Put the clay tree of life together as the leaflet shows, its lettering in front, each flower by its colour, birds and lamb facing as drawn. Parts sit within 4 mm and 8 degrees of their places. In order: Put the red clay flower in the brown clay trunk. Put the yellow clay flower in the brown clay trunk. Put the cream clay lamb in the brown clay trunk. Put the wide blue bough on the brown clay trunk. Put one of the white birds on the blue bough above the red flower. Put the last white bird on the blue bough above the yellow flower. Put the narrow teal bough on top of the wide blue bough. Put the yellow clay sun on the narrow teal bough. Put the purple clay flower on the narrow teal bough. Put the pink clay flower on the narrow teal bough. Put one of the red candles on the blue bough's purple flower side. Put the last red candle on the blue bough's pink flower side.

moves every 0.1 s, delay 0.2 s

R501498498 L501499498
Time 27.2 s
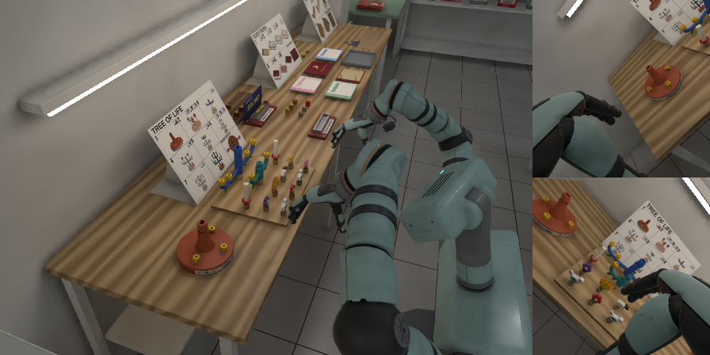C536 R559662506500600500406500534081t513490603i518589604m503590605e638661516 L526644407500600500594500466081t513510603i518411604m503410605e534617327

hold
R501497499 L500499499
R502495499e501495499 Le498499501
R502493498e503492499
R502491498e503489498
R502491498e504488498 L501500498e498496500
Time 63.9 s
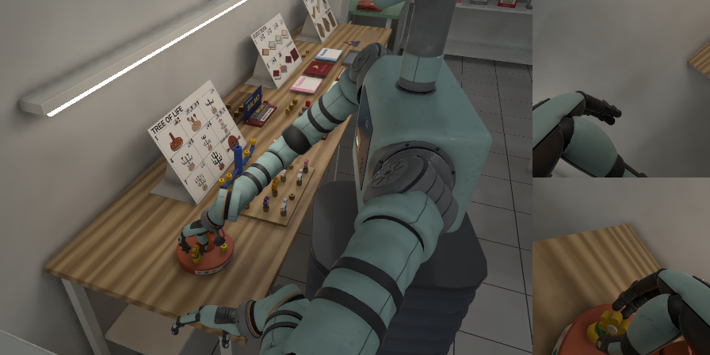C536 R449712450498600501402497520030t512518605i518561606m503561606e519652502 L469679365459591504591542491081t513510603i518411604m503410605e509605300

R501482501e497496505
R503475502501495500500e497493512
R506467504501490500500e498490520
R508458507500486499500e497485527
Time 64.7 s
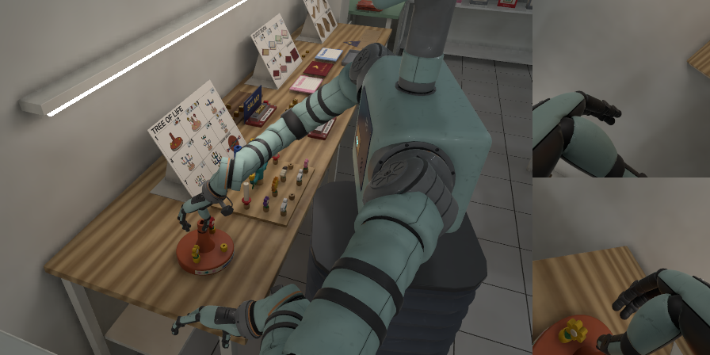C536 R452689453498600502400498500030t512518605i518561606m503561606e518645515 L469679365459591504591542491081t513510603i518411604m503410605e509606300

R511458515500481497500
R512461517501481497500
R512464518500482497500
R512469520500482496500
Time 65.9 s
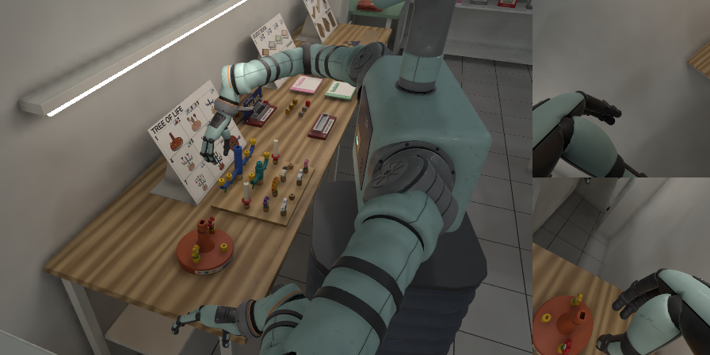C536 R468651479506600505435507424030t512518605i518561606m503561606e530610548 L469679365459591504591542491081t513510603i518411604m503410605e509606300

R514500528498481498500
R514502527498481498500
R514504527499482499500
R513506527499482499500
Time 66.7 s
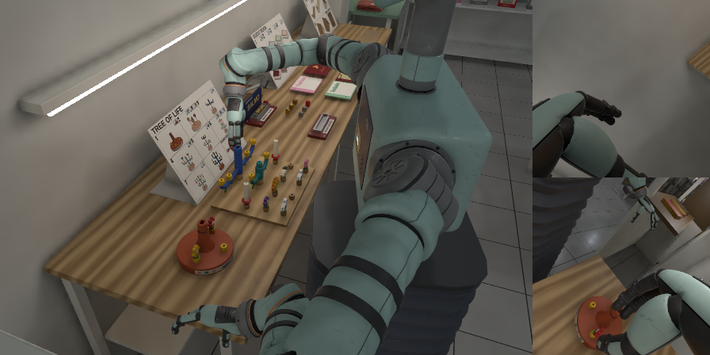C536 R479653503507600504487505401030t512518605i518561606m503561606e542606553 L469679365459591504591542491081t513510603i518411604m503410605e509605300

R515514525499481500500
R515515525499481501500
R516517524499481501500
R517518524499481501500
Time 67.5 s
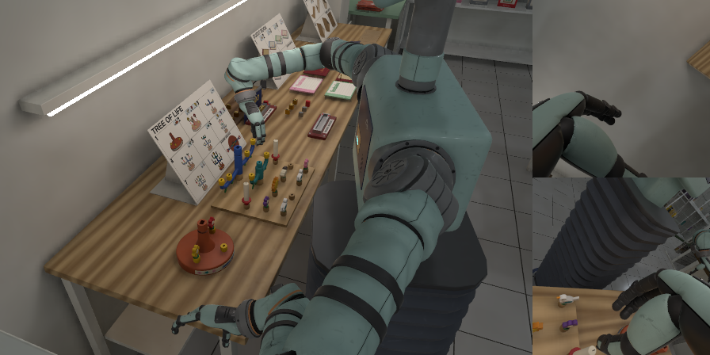C536 R491666525503600500543499410030t512518605i518561606m503561606e547610554 L469679365459591504591542491081t513510603i518411604m503410605e509605300

R519522522500481501500
R519522522500481501500
R519522522500481501500
R520523521501481500500
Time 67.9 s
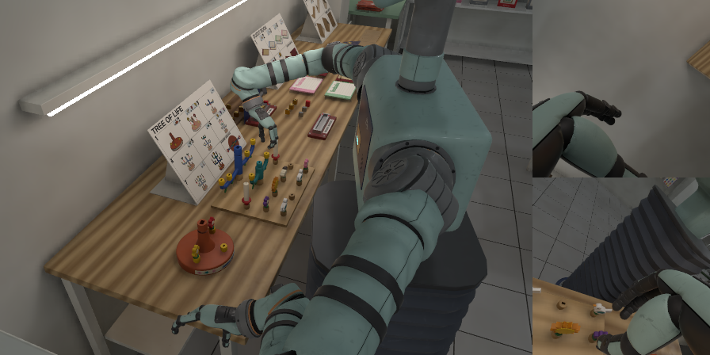C536 R499676535501600500567499426030t512518605i518561606m503561606e549613553 L469679365459591504591542491081t513510603i518411604m503410605e509605300

R520522520501482500500
R518520519501483501500
R517519516501485500500
R514515512501488500500
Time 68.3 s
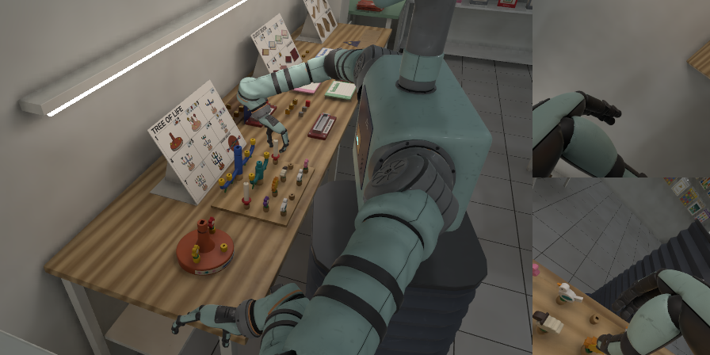C536 R507687545500600499585499448030t512518605i518561606m503561606e552618552 L469679365459591504591542491081t513510603i518411604m503410605e509605300

R509510508501492500500
R505504505501496500500
hold
hold
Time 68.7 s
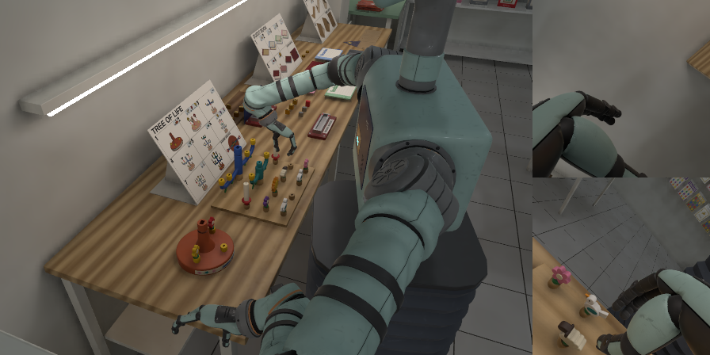C536 R512694551500600499593499465030t512518605i518561606m503561606e554622551 L469679365459591504591542491081t513510603i518411604m503410605e509605300

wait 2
R501499499
R501499498
R501498498
hold
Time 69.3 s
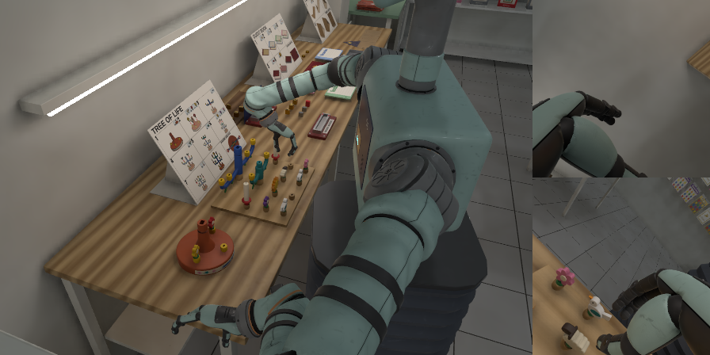C536 R512694551500600500594500466030t512518605i518561606m503561606e555622551 L469679365459591504591542491081t513510603i518411604m503410605e509605300

hold
R502508499
R502519499
R502528499e498525488
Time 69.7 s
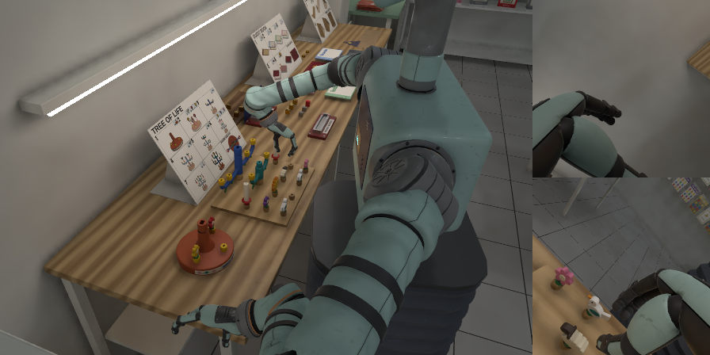C536 R512695551500600500594500466030t512518605i518561606m503561606e555622551 L469679365459591504591542491081t513510603i518411604m503410605e509605300

R502532499
R502531499
R502526499501499501500
R501518499
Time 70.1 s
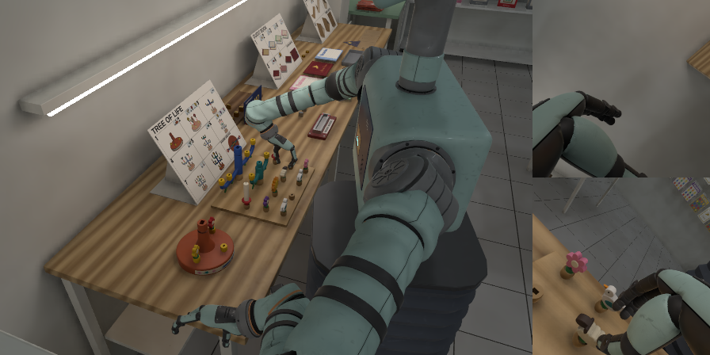C536 R513708551501600499594499465030t512518605i518561606m503561606e553632546 L469679365459591504591542491081t513510603i518411604m503410605e509606300

R501511499
R501505499
hold
hold
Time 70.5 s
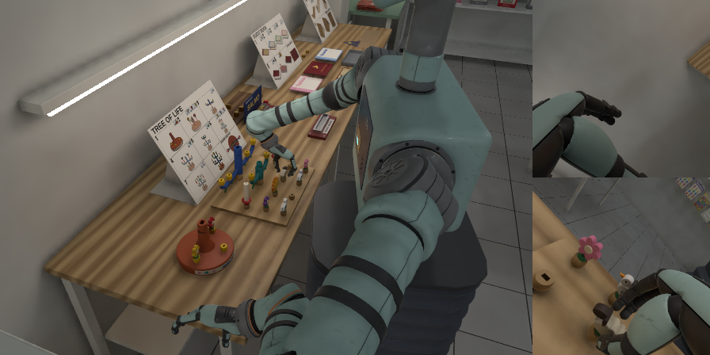C536 R513716551500600500594500466030t512518605i518561606m503561606e551638542 L469679365459591504591542491081t513510603i518411604m503410605e509606300

Rt500504500i500496500m500496500
Rt500506500i500494500m500494500
Ri500494500m500494500
Rt500505500i500494500m500493499
Rt500504500i500494500m500493499
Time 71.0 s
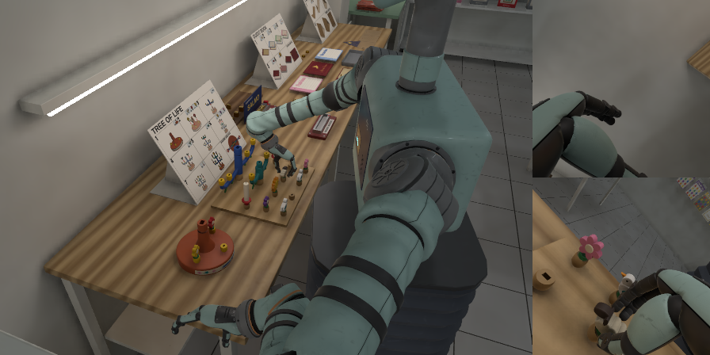C536 R513716551500600500594500466024t513521605i518558606m503558606e551638542 L469679365459591504591542491081t513510603i518411604m503410605e509606300

Rt500505500i500493500m500494500
Rt500500499i500493500m500499500
Rt500503499i500497499m501499499
Rt501509497i500495497m501498498
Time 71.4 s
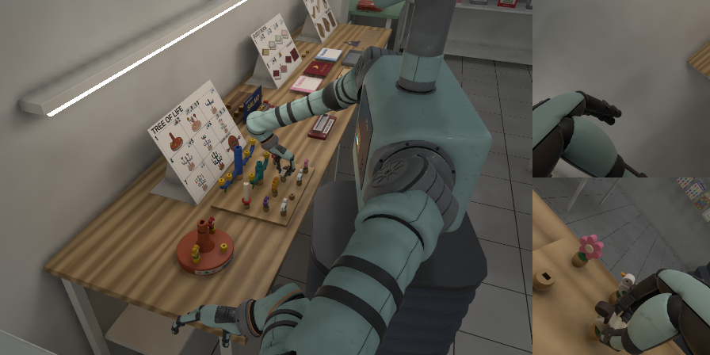C536 R513716551500600500594500466013t513525605i518551606m503550606e551638542 L469679365459591504591542491081t513510603i518411604m503410605e509606300

Rt502515496i500493497m500496498
R501498500t502516495i499492497m500496498
R501496500
R501493500t501514496i499491497
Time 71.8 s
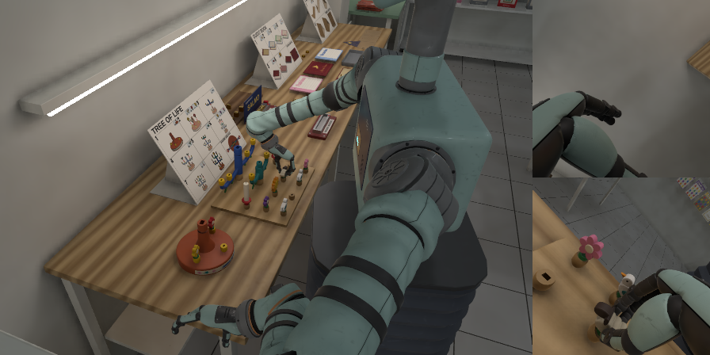C536 R513716551500600500594500466012t513525604i518549605m504550605e551638542 L469679365459591504591542491081t513510603i518411604m503410605e509606300

R501490500m500495498
R501487499
R501486499
R501487500
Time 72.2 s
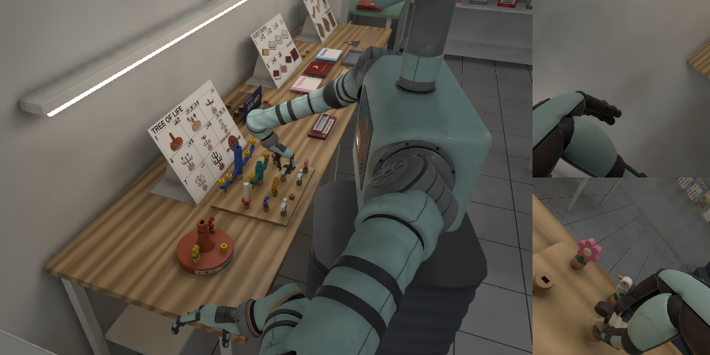C536 R513714551500600500594500466011t513526604i517550606m503550605e552636543 L469679365459591504591542491081t513510603i518411604m503410605e509606300

R501492499
hold
hold
hold
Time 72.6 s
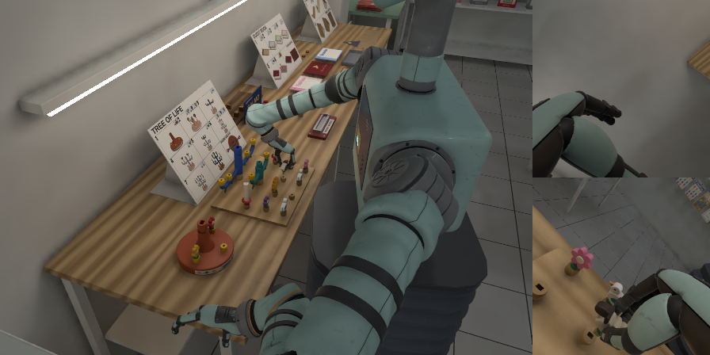C536 R513709551500600500594500466011t513526604i517550606m503550605e553633545 L469679365459591504591542491081t513510603i518411604m503410605e509606300

R498487497
R495475493500499500500
R493466486
R490460480500499499500
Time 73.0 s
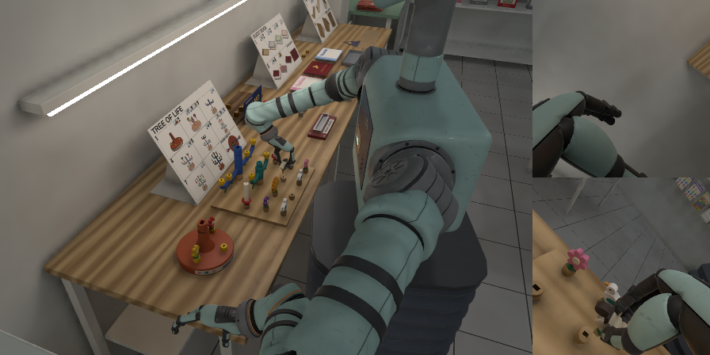C536 R512706550500600500594500466011t513526604i517550606m503550605e553632546 L469679365459591504591542491081t513510603i518411604m503410605e509606300

R486460471500498498500
R483465463499498498500
R481476457499498499500
R480487453499498499500
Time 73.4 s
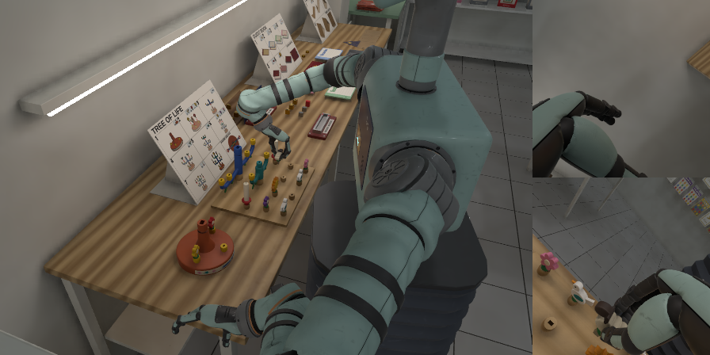C536 R507690539501600501595500469011t513526604i517550606m503550605e551622551 L469679365459591504591542491081t513510603i518411604m503410605e509606300

R480494450499498499500e471512487
R479500449499498499500
R478504450
R478506452499499500500
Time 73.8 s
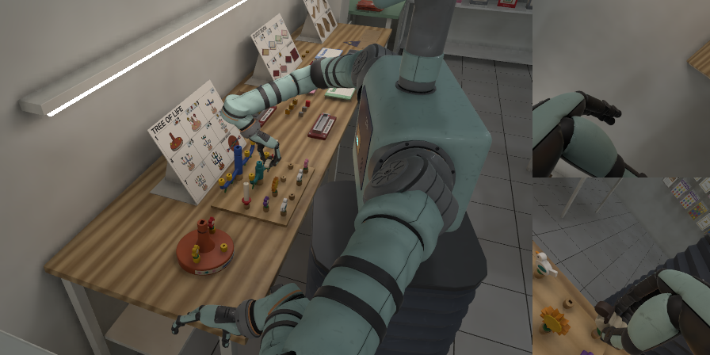C536 R498686518502600501596498472011t513526604i517550606m503550605e540622548 L469679365459591504591542491081t513510603i518411604m503410605e509606300

R476509454500498500500
R475511454500498501500
R475513455
R475515456500499501500e473519459
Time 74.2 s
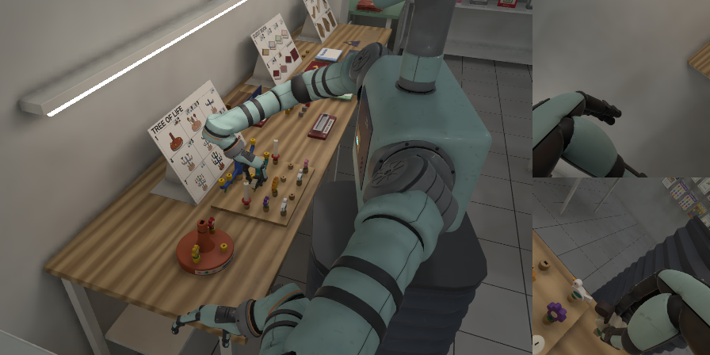C536 R488690497503600501597497475011t513526604i517550606m503550605e525629537 L469679365459591504591542491081t513510603i518411604m503410605e509606300

R475516456
R476517456500499501500
R479516459500499502500
R482514464500499502500
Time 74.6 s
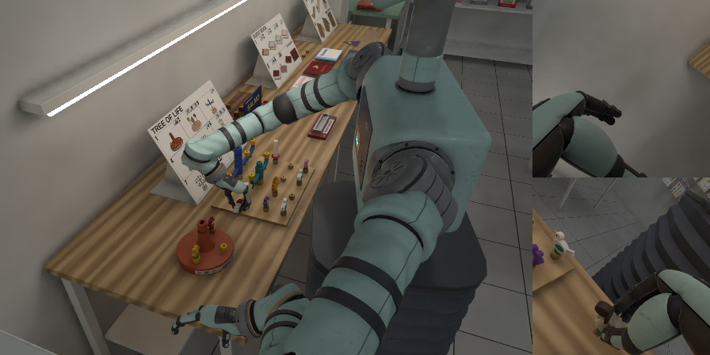C536 R476697477504600501597497476011t513526604i517550606m503550605e512637518 L469679365459591504591542491081t513510603i518411604m503410605e509606300

R486511473500499501500
R491507482500499501500
R496503491
hold
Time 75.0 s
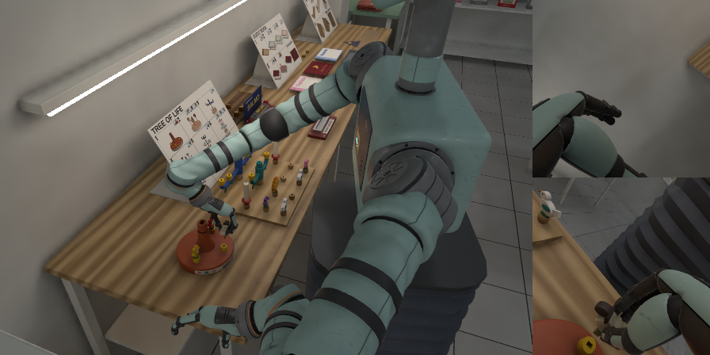C536 R469703462504600502598497478011t513526604i517550606m503550605e504639499 L469679364459591504591542491081t513510603i518411604m503410605e509606300

hold
hold
hold
hold
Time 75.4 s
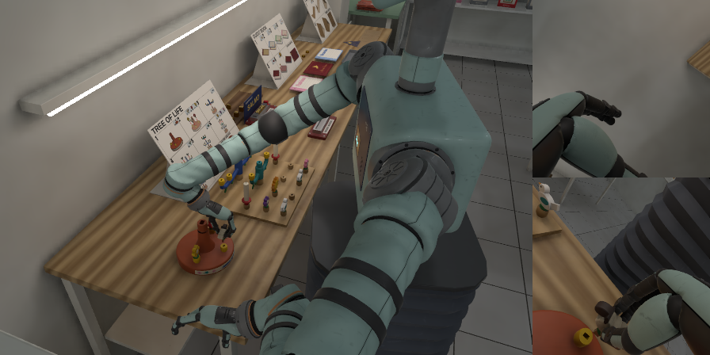C536 R468704461503600502598498478011t513526604i517550606m503550605e503639495 L469679365459591504591542491081t513510603i518411604m503410605e510606300

R501499501
R501499502i500490496m501496499
R501499502
hold
hold
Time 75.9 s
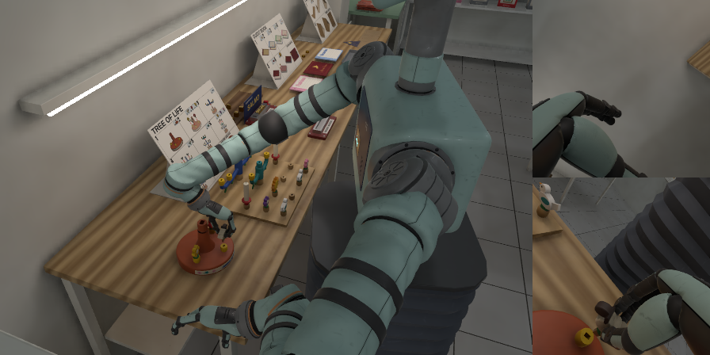C536 R468704461503600502598498478011t513526604i518549605m504550605e503639495 L469679364459591504591542491081t513510603i518411604m503410605e510606300

R501503501499501501500
R501507501498502501500
R502507501497503501500
R502505501
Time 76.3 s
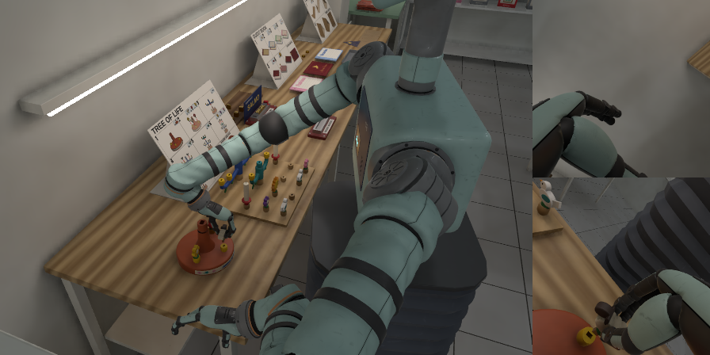C536 R468706461502600500597498477011t513526604i518549605m504550605e504639495 L469679365459591504591542491081t513510603i518411604m503410605e510606300

R501504502499501500500
R501503501
R501503500
R501503500
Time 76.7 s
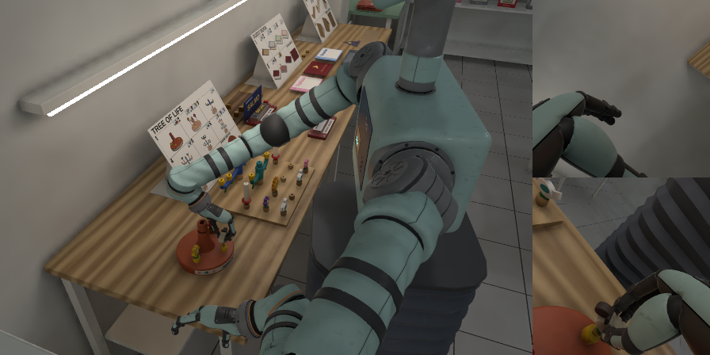C536 R468709462502600498597498475011t513526604i518549605m504550605e505641495 L469679365459591504591542491081t513510603i518411604m503410605e509606300

hold
hold
hold
R501502501
R501505501
